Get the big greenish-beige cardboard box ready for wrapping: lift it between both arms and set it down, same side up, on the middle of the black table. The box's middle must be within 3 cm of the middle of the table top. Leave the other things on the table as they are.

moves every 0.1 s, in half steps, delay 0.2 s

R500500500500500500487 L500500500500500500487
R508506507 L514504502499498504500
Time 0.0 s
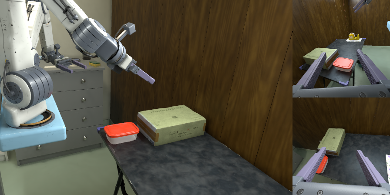C520 R502548435555553565563525427080e408473409 L419575539581512443442510419080e369499549

R519514519499498502479 L535510507498496508476
R536526533498498506500 L565518515496492513500
R550540546498496508487 L589526523494488519486
R562556556498496508500 L608536529493484523500
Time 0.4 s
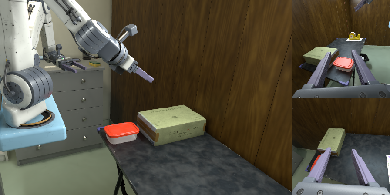C520 R504549437554553565563526427053e410473409 L422576540582513444443508418053e371499549

R568568562498496508487 L620544531492482525487
R572578564498496508500 L628550534489482526500
R574584564497494510486 L629552536489482526487
R574590564497494510500 L629556536491482527500
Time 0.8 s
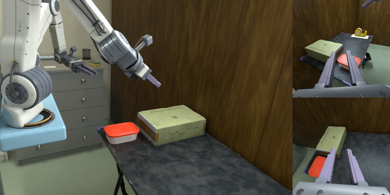C520 R515560448549557566564528428027e431473406 L442583546584522451450495413026e385500550

R572592564498496508487 L627558537491482527486
R572596564498496508500 L625560535492482525500
R572600562498496508500 L625562537492482525500
R572602562498496508500 L623564534492482525500
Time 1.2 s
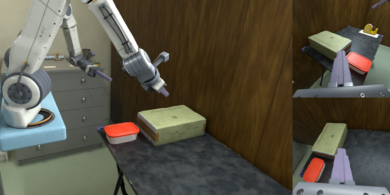C520 R526573457545560566565530430000e448477409 L461591551584531456459485410000e395504550

R570604561498496508500 L623568534491482527500
R569606560498496508500 L620570533491482527500
R569608560498496508500 L620570533491480527500
R566608562498496508500 L616572530491480527500
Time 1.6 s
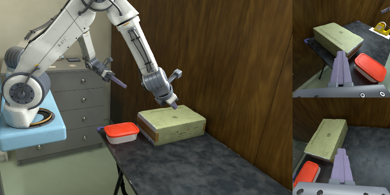C520 R537590468540563566565532431000e468489416 L481602557583541462470475408000e409511549

R566608562497496510500 L615574527491480529500
R564610563497494510500 L612576524490480530500
R562608562499494510500 L609578521490478530500
R553602562497494510500 L600574516490478530500
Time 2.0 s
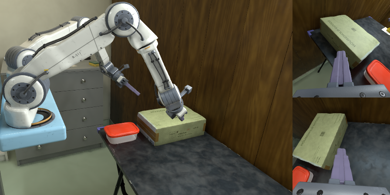C520 R548609478534567566565534432000e482505424 L501614562579552467484465407000e421521548

R545590557497496510500 L587570510490478530500
R534574549498496508500 L570560504491480527500
R525556538498496508500 L552550500493484523500
R517536526 L532532498495488515500
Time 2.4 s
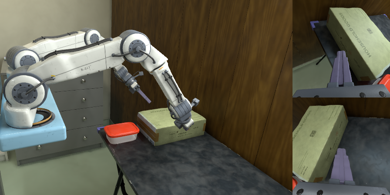C520 R557627490527570566566537434000e493528432 L518627564571565472504458410000e433537544

L518518497
L506506500
hold
hold
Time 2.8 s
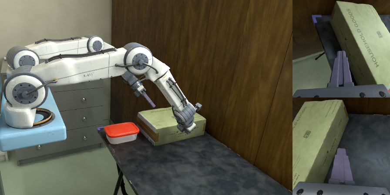C520 R559631493525571566566538435000e494534433 L523632564568569474511456411000e436542542

R501502503 L501502498
R503512511 L511512493
R505524523 L521524488499500502500
R506532533 L531532483
R502534539 L535532478
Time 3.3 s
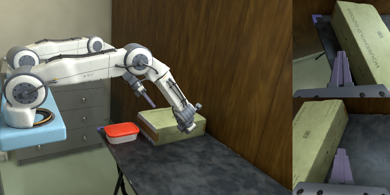C520 R559632494525571566566538435000e494537434 L523633563568569475511456411000e437544542

R497526541 L533526475
R494518538 L528520473
R491510535 L522510471
R487504532 L518504472
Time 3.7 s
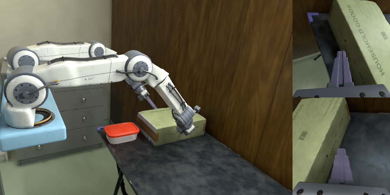C520 R560637500525571566566538435000e494542437 L528637560567569474512456411000e439550540

R489500528 L516500471
R487500525 L513498475
R491496520 L511496480
R490492518 L508492482
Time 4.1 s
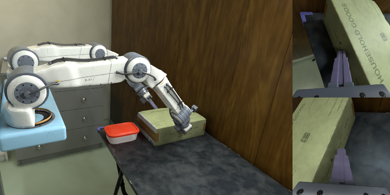C520 R558638505525571566566538435000e493543441 L532639556567569474512456411000e441551537

R491476516 L508476484
R491456514 L506456483
R491432514 L506434483
R491418514 L505420485
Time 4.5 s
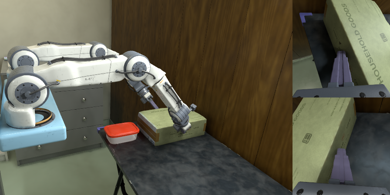C520 R558638506526572565565537433000e492542441 L532638555567570476513457411000e442549536

R491416514 L505418485
R491426514 L505426485
R489450513 L505450485
L505472485
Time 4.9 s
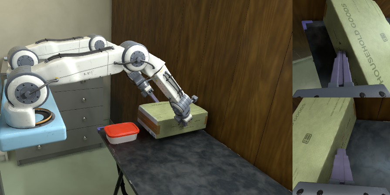C520 R558625506526572564565536433000e490531441 L532625555567570476513457411000e440537535

hold
R492494512
hold
L506498483
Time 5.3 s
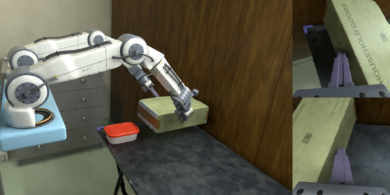C520 R558620506526572564565536433000e489528440 L532620555567570476513457411000e440534535

R492496504 L506496475
R495492490 L509494459
R498490468 L512490439
R500486448 L514486420
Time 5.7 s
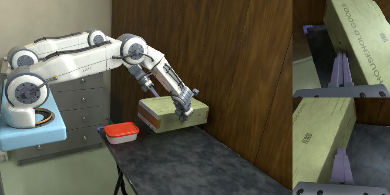C520 R558620506526572564565536433000e489528440 L532620555567570476513457411000e440534535

R500486429 L516486400
R502486410 L518486382
R505488396 L518488367
R505492388 L519492359
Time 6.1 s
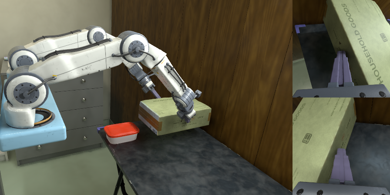C520 R559618494526572564565536433000e491524432 L534618544567570476513457411000e442527527

R507496382 L519496353
R508504380 L520504351
R507514382 L519512353
R506524384 L520524355
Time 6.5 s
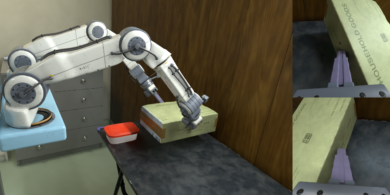C520 R562617477526572564565536433000e492521423 L536618526567570477513457411000e445523519

R505538394 L519534365
R503550408 L515546377
R500558429 L513556397
R498564449 L512560418
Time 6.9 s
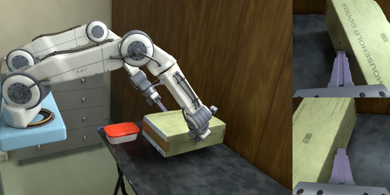C520 R565622453526572565565536433000e496525409 L540622503567570477513457411000e450523505

R495564469 L511560441
R494560485 L508554456
R492552498 L508544469
R492540504 L508534475
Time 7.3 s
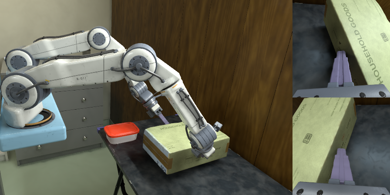C520 R566632443526572564565536433000e499534403 L541633492567571477514457411000e453531500

R492528510 L506522481
hold
hold
hold
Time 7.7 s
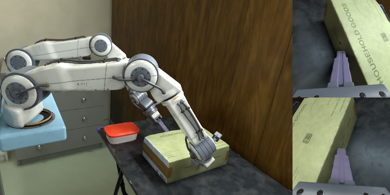C520 R566638441526572564565536433000e500538402 L541639490567570476513457411000e454535499

hold
R496502507 L502502494
R498502499 L497502501
R503502490 L492500510
R506498481 L488498517
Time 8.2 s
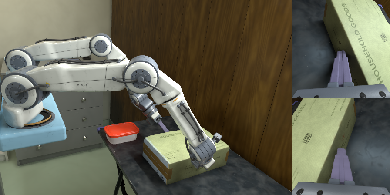C520 R566638441526572565565537434000e500539402 L541639490567570475513456411000e454535500

R507488466 L476486528
R505470453 L466470533
R494448441 L450450532
R484430434 L437430526
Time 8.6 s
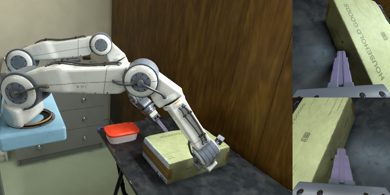C520 R567637436525571566566538435000e500540399 L537637494567569475512456411000e453532503

R470414431 L427414516
R463406433500500500540 L425406511500500500540
R459406438 L427408505
R459412445500500500540 L432414501500500500540
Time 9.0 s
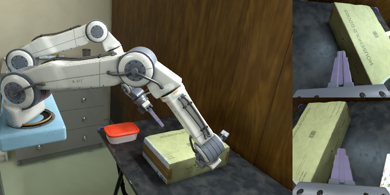C520 R564624425525571566565538434016e496528393 L526624497568569475512456411007e447517505

R464426455499500502540 L441426500500500500540
R471442465 L453440497500500500533
R482464479 L472462497
R490482491 L486482498
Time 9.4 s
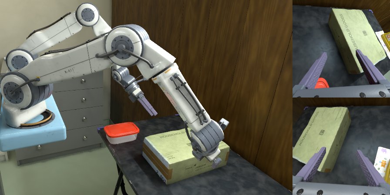C520 R558612418525571566565538434080e491518389 L517612498568569475512456411080e439506504

hold
hold
hold
hold
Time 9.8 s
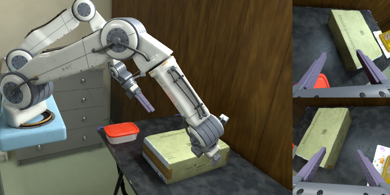C520 R557609416525571566565538434080e488514388 L514609497568569475512456411080e436501504

hold
hold
hold
hold
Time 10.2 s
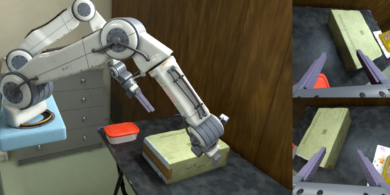C520 R557609416525571566565538434080e488514388 L514609497568569475512456411080e436501504

hold
hold
hold
hold
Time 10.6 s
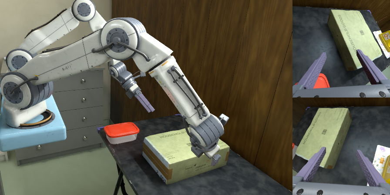C520 R557609416525571566565538434080e488514388 L514609497568569475512456411080e436501504

done
